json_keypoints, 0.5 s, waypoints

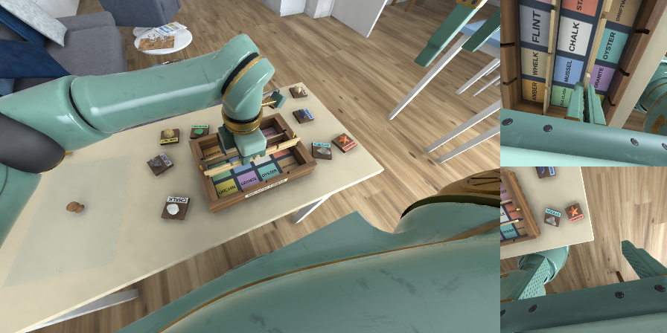R 336 -461 1085, 0 0 -100, 0 -100 0, 110. L 396 -103 883, 1 0 -100, -100 0 -1, 4. Base. Camera 186 -27 1227, 46 -20 -86, -40 -92 0
{"right": {"points": [335.5, -460.4, 1205.1, 335.5, -395.6, 1085.0, 335.6, -525.6, 1085.2]}, "left": {"points": [395.4, -103.6, 1002.6, 384.0, -103.2, 882.5, 408.4, -103.1, 882.7]}, "base": [0.0, 0.0, 0.000]}

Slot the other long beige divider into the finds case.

{"right": {"points": [335.3, -460.6, 1205.0, 335.4, -395.9, 1084.9, 335.5, -525.9, 1085.2]}, "left": {"points": [391.5, -106.9, 999.2, 382.4, -103.1, 879.2, 402.7, -103.1, 879.4]}, "base": [0.0, -0.1, 0.000]}
